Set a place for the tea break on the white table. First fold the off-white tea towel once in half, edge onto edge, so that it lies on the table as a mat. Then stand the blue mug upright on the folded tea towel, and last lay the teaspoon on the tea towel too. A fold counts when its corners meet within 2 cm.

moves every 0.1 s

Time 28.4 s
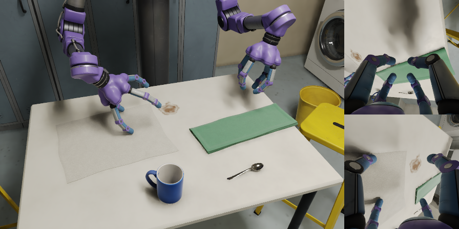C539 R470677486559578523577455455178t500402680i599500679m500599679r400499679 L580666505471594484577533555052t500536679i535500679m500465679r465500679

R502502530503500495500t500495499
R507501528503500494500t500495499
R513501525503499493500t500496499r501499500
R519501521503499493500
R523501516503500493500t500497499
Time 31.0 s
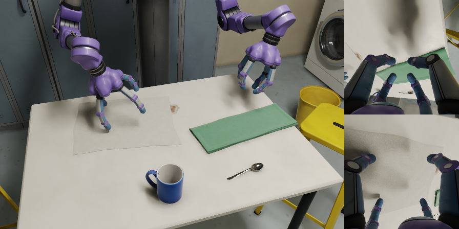C539 R453678485532594511582478447179t500400679i599500679m500599679r400500679 L580666504472594484577533555052t500536679i535500679m500465679r465500679

R465507480495505517500
R464506480495504517500
R465507480495504517500
R470511483495503515500
R477515487496503512500
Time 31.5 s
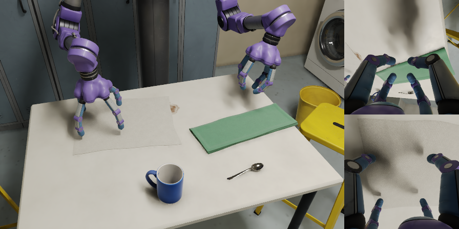C539 R434683475505600501582497442179t500400679i599500679m500599679r400500679 L580666505472594484577533555052t500536679i535500679m500465679r465500679

R487517492497502508500
R495517497
R499512500
R501505501
hold
hold
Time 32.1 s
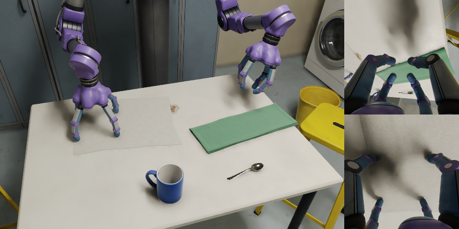C539 R432688474500600500581500441179t500400679i599500679m500599679r400500679 L580666504472594484577533555052t500536679i535500679m500465679r465500679

Rm500501500
R501501498500497500500
R501501494500490500500
R501502494500486500500i501500500
R499502500500486500500
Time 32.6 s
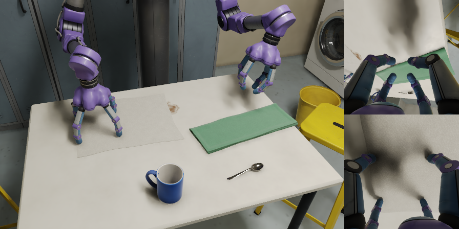C539 R432688472500600500587500451180t500400679i600500679m500600679r400500679 L580666505472595484577533555052t500536679i535500679m500465679r465500679

R496501510500489500500
R494501518r501501500
R493501522
R493502522
R495502517
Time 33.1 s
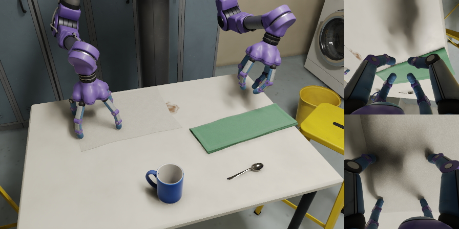C539 R429688480500600500591500460180t500400679i600501679m500600679r401501679 L580666504471594484577533555052t500536679i535500679m500465679r465500679

R497501509i500499500
Rm500499500r500499500
hold
Ri499499500
R501501501
R509501504
R518501507t500500501
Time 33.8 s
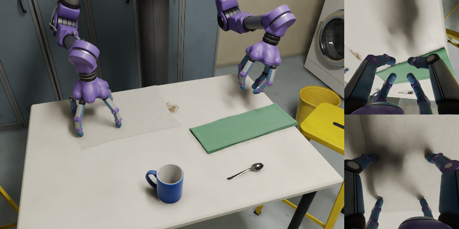C539 R430688482500600500591500460180t500400679i599499679m500599679r400499679 L580666504472594484577533555052t500536679i535500679m500465679r465500679

R524501509
R526501509
R527501510m500501499r500501500
R527501510t500501500
R527501509m500501500
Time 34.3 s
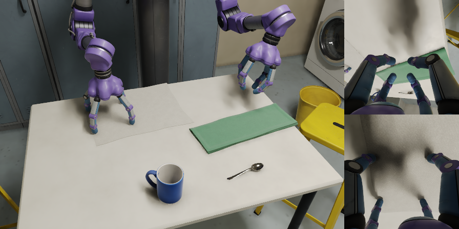C539 R442688487500600500592500460181t500400679i599499679m500600678r400500679 L580666505472595484577533555052t500536679i535500679m500465679r465500679

R527501509i500501499
R527501509
R527501510m500499500
R527500510500500499500i501500500
R526500510501500497500
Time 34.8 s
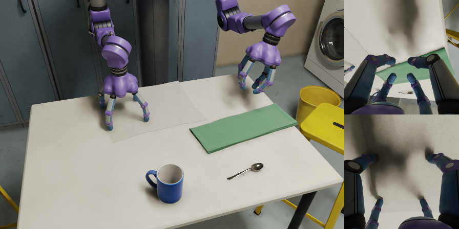C539 R455688491500600500592500460181t500400679i599500678m500600679r400500679 L580666504472595484577533555052t500536679i535500679m500465679r465500679

R525498509502500495500i500500501r501501501
R525496508503500492500
R523496507504500491500t500501499
R519496507504500491500
R512498505503500493500
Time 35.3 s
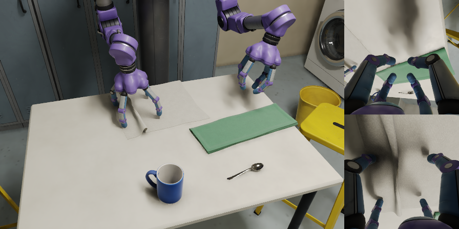C539 R468686495511599504591491460179t500401678i600500679m500599679r399500679 L580666504472595484577533555052t500536679i535500679m500465679r465500679

Rr502500500
Rt500500501
hold
Rt500500501
hold
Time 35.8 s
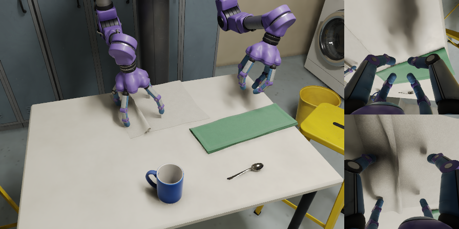C539 R470685496514599505591489460179t500400679i599500679m500599679r400500679 L580666505472594484577533555052t500536679i535500679m500465679r465500679

hold
hold
Rr502499500
hold
hold
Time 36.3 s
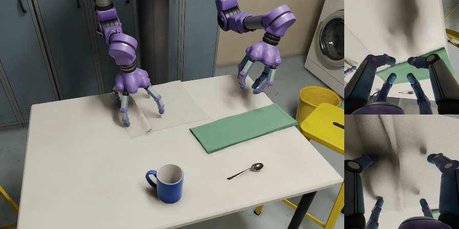C539 R470685496514599505591489460180t500400679i599500679m500599679r401500679 L580666505472594484577533555052t500536679i535500679m500465679r465500679

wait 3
Rr500500501
hold
hold
Rt500500499
L496501501500499501500t500511500i511500500m500489500r489500500
L487502502501498505500t500522500i523500500m500477500r477500500
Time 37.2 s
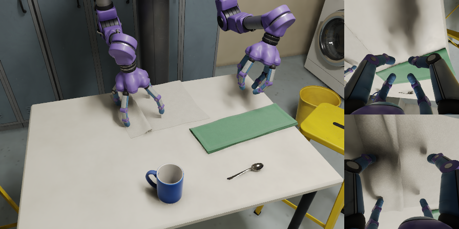C539 R470685496514599505591489460180t500400678i599500679m500599679r401500679 L579666505470594484576534555062t500542679i540500679m500460679r460500679

L478503503501496508500t500527500i528500500m500472500r473500500
Rt500500501 L474504503501495509500i520500500m500480500r480500500
Rr500499499 L470504504501494511500
L468505505502494512500
Rr499499499 L467505505502494512500
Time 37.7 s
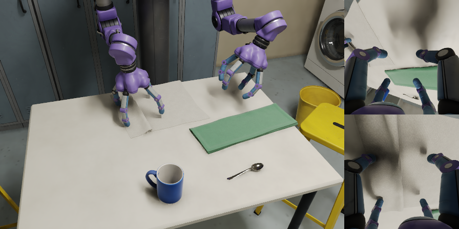C539 R470685496514599505591489460180t500400679i599500679m500599679r401500678 L563668507455588483563545563109t500565679i564500679m500436679r436500679

L466504505501494512500
L466504504501494513500
L467505505502494513500
Rr500500501 L467505505502494513500
L466505505501494512500
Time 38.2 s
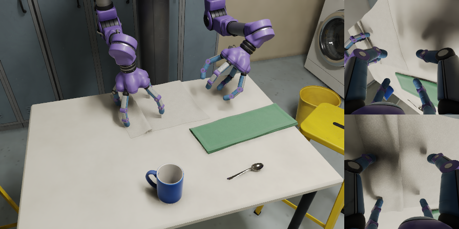C539 R470685496514599505591489460180t500400679i599500679m500599679r400500678 L547670509441578480546554571109t500565679i564500679m500436679r436500679

L466505505501494512500
Rt500501500 L466505505501494512500
L466505505502494513500
L466505505502494513500
Rr501500500 L467506505501494512500
